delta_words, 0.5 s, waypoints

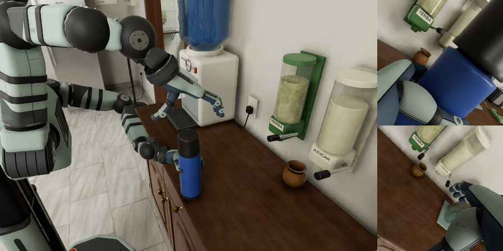R -11 258 457, -5 100 1, 96 5 26, 81, tips 13 -31 89, 18 110 89, 3 110 91, -11 111 87. L -6 539 619, 44 -1 -90, -90 1 -44, 68, tips 13 1 105, 17 -83 106, 3 -75 105, -11 -77 102. Camera 674, -2 52 86, 100 3 0

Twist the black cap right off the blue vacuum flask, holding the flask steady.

R right 38 down 47 away 66 tipnear 1 cw 16 tipleft 3t500500500i500500500m500499500r500500500 L right 0 tipaway 0 close 15t501456495i500523502m500516497r500509500
